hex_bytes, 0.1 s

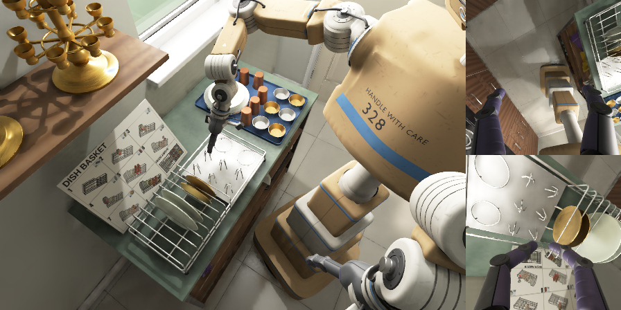R -71 796 531, -22 95 -22, -19 -26 -95, 18, tips 0 -18 146, 0 17 147. L 189 510 30, 0 100 0, -55 0 84, 126, tips 0 75 146, 0 -74 147. Base. Camera 1848, 1 85 53, 100 -1 0

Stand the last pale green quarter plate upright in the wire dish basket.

80E6D57FC85980C78FDB9800800800800800800800800800800800800000800800800800800800800800800
